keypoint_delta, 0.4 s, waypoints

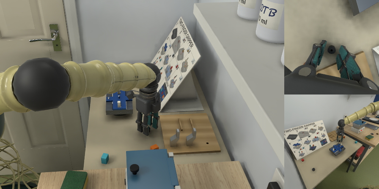R 18 794 929, 0 100 0, 66 0 75, 42. Camera 774, 0 57 82, 100 0 0

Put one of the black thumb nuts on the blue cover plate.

R499506501501501499501501499
